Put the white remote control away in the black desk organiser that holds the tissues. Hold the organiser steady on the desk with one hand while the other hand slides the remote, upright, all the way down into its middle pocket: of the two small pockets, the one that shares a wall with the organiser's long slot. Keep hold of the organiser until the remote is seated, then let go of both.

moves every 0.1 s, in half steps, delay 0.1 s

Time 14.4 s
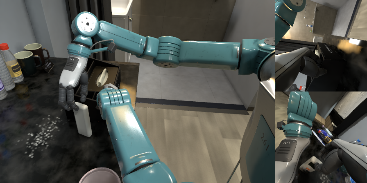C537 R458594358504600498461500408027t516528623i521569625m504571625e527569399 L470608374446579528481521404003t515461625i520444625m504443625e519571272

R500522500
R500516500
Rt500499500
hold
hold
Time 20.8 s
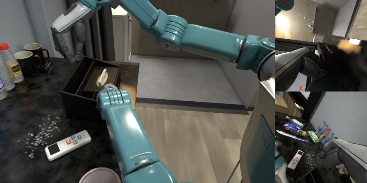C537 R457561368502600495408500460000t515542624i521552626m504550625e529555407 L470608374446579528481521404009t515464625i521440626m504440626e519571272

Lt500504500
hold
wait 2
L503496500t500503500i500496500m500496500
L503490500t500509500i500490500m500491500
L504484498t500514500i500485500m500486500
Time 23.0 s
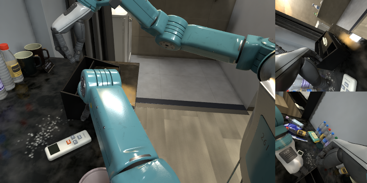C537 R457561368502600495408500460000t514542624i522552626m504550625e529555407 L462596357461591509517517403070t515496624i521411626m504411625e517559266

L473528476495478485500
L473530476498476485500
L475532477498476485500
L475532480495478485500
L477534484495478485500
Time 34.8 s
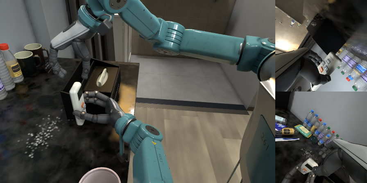C537 R459566355500600497400500505044t515518625i521576625m504576625e526557400 L461594356401485504496499400044t517484625i521426625m504426625e517571263

R500512500m501500500
R500518500t500509499i500495500m500498500
R500522497t500501500i500499500m500500501
R500524497t500507499i500496500m500497500
R500524500t500497500i500501500m500498500
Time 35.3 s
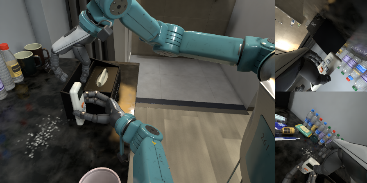C537 R459569355500600497400500505035t515524624i521573625m504575625e527559401 L461594356401485504496499400044t517484625i521426625m504426625e517571263

R500524500
R500526500
R500524500
R500524500
R499520499
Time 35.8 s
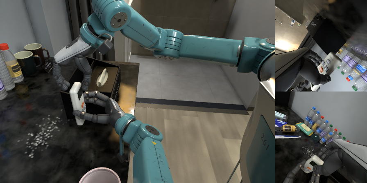C537 R459576355500600497400500505037t515521624i521574625m504573625e527564402 L461594356401485504496499400044t517484625i521426625m504426625e517571263

R499514499 Lt500462488i500524493
R500506500
hold
hold
Rt500502500i500497500m500498500
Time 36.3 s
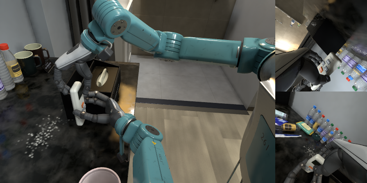C537 R459579355500600497400500505038t515521624i521574625m504573625e528565402 L461594356401485504496499400044t515484625i522426625m504425625e517571263

Rt500504500i500495500m500495500
hold
Rt500504500i500495500m500495500
Rt500503500i500495500m500495500
Rt500503500i500495500m500495500
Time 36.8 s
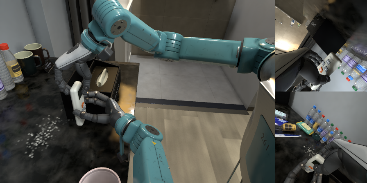C537 R459579355500600497400500505029t515525624i521569625m504568625e528565402 L461594356401485504496499400044t515484625i522426625m504425625e517571263

Rt500503500i500495500m500495500 Lt503462488m500516495
Rt500503500i500495500m500495500
Rt499503500i500495500m500495500
Rt499501500i500495500m501500500
Rt500507499i500496499m500498499
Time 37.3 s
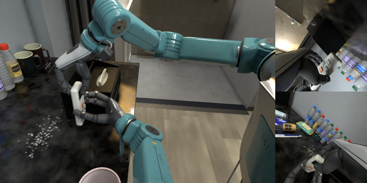C537 R459579355500600497400500505019t516528624i521562626m504562626e528565402 L461594356401485504496499400044t515484625i522426625m504425625e517571263

Rt502521493i500488495m500494497
Rt504533486i499480490m500489495
Rt504535484i499477489m501488494
Ri498476489m501486494
hold
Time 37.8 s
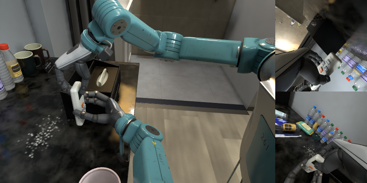C537 R459579355500600497400500505015t515531624i520561625m504561625e528565402 L461594356401484504496499400044t515484625i522426625m504425625e517571263

hold
Lt504461488
hold
Lt503470493i499518496m500512497
L500500500t500490499i499506499m500504499
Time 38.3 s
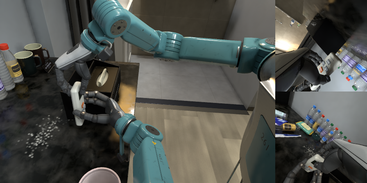C537 R459579355500600497400500505015t517530624i526559625m505560625e528565402 L461594355401484503497499400044t515484625i522426625m504426625e517571263

Rt503535484m500488495 Lt499500500i500499500m500499500
Lt499501500i500499500m500499500
Lt500501500i501498500m500498500
Lt500501500i500498500m500498500
Lt500505499i500495500m500494500
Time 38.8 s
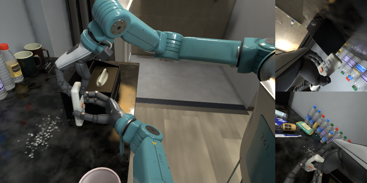C537 R459579355500600497400500505015t516530624i526559625m506561625e528565402 L461594355401485504497499400049t515487625i522424626m504424625e517571263

Rt505536484m499487494 Lt500509499i500490500m500489500
Lt500509499i500490500
Lt500504500m500494500
Lt500499500
hold
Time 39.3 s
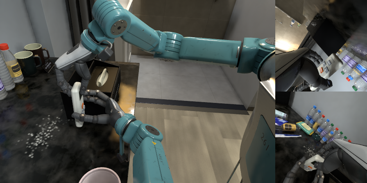C537 R459579355500600497400500505015t516530624i526558625m505561625e528565402 L461594356401485504496499400069t515496624i522413626m504413625e517571263

Rt506536483i494477489
hold
hold
Ri499477490
hold
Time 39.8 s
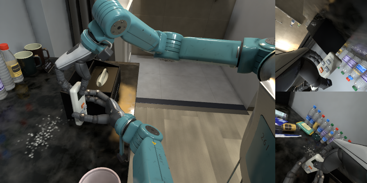C537 R459579355500600497400500505014t519530624i519560625m504558624e528565402 L461594356401485504496499400067t515494624i522413626m504413625e517571263

hold
Rt501535484i495475488m501490495
hold
hold
hold
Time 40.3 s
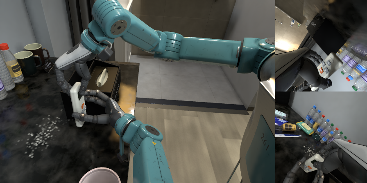C537 R459579355500600497400500505014t519530624i523560625m505560625e528565402 L461594356401485504496499400067t515494624i522413626m504413625e517571263

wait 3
Rt501519494i498487496m500494498 Lt500493501i499505500m500506500
Rt501500500i500499500m500499500 Lt500487501i499511500m500511500
Rt500499500i500501500m500501500 Li500512500m500512500
Lt501497500i500501500m500499500
Lt501489498i500504499m500499499
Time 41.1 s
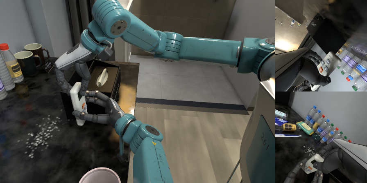C537 R459579355500600497400500505018t519528625i522561626m505560625e528565402 L461594356401485504496499400049t515485625i521421626m504422625e517571263

Rt496503500i499497499m499500500 Lt502475494i499513498m500503498
Rt497507498i498494498m499498499 Lt503466490i499520496m500510497
Rt499513497i498491498m499496499 Lt502470491i499521496
Rt501518495i499489497m500494498 Lt502468490i500526494m501514497
Lt502471492i500525495m501514498
